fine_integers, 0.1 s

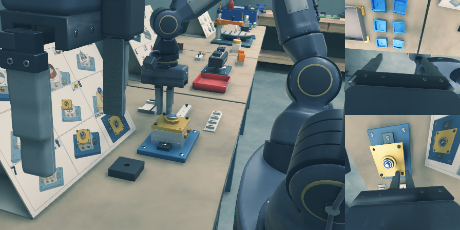R 403 -203 77, -4 -2 -100, 100 -2 -4, 14. L 303 385 283, 0 0 -100, 0 -100 0, 110. Base. Camera 167 624 402, 23 -90 -36, -96 -27 7
40269,-20299,7653,-22314,-21851,673,1431,30321,38513,28332,31412,-1,-33,11000,0,0,0

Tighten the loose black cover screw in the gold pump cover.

40297,-20328,7690,-16646,-26536,600,1431,30308,38515,28335,31418,0,-16,11000,21,14,5
